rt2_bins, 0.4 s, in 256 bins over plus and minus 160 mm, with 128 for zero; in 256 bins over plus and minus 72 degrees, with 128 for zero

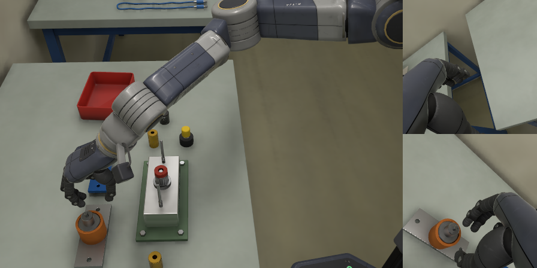R 667 -128 123, -1 0 -100, 100 -9 -1, 37, tips 15 21 124, 24 73 125, 6 73 125, -10 40 66, -21 39 59. L 413 303 276, 0 0 -100, -100 0 0, 96, tips 15 12 123, 21 -106 124, 4 -106 125, -13 -107 122, -28 -104 102. Base. Camera 540 358 760, -12 -69 -71, -98 18 -1

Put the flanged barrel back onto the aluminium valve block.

0 144 136 126 128 128 124 159 128 128 128 128 128 128 128 128 128 128 128 128 128 128 128 128 128 128 128 128 128 0 128 128 128 128 128 128 128 128 128 128 128 128 128 128 128 128 128 128
